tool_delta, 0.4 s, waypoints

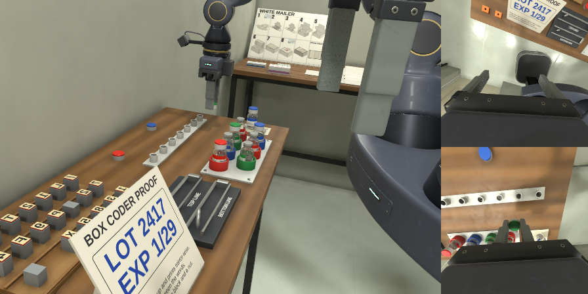R 1 272 941, 0 100 0, 27 0 96, 24. L 109 70 302, 0 100 0, 4 0 100, 110. Camera 353, 3 38 92, 100 -9 0

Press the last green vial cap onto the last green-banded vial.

R408381488500500500492 L500499500500500500500
